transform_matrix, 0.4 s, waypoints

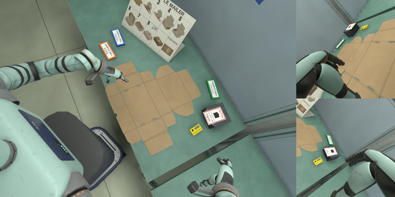R 356 -433 395, 0 0 -100, 100 0 0, 81, tips 13 -10 103, 18 89 104, 3 90 105. L 410 92 168, 8 -12 -99, -73 67 -14, 60, tips 13 11 103, 13 -88 104, 5 -36 62. Base. Camera 189 -204 971, 32 15 -94, 70 -70 12
right matrix: -0.002 1.000 0.003 0.356 1.000 0.002 0.001 -0.433 0.001 0.003 -1.000 0.395; gripper: 0.081; thumb: 0.013 -0.010 0.103; index: 0.018 0.089 0.104; middle: 0.003 0.090 0.105
left matrix: -0.682 -0.727 0.083 0.410 -0.731 0.672 -0.119 0.092 0.031 -0.141 -0.989 0.168; gripper: 0.060; thumb: 0.013 0.011 0.103; index: 0.013 -0.088 0.104; middle: 0.005 -0.036 0.062
base: 0.000 0.000 0.000

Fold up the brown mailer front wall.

right matrix: -0.001 1.000 -0.001 0.356 1.000 0.001 0.000 -0.433 0.000 -0.001 -1.000 0.394
left matrix: -0.668 -0.738 0.098 0.409 -0.745 0.661 -0.096 0.107 0.006 -0.138 -0.990 0.158; thumb: 0.013 0.010 0.103; index: 0.013 -0.089 0.104
